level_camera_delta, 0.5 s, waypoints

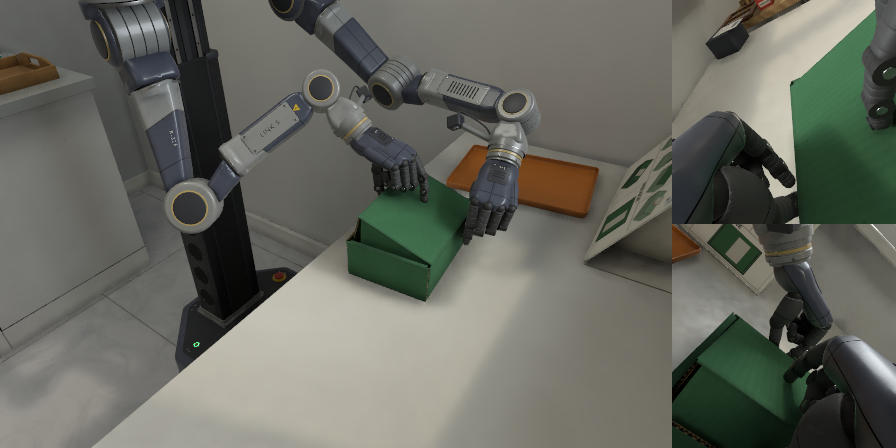R 104 461 750, 18 98 -10, 86 -20 -47, 44, tips 16 8 125, 15 90 126, 7 44 72, -10 41 65, -22 39 59. L 217 509 681, -22 97 -11, 32 18 93, 0, tips 18 -36 125, 16 -57 125, 7 -43 74, -10 -40 66, -21 -39 60. Base. Camera 565, -2 57 82, 100 4 0

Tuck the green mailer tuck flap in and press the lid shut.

R495517502517500531488t499507500i500488500m500500496r500500495l501501497 L501500500500500500501t498500500i500500500m500500499l500500500
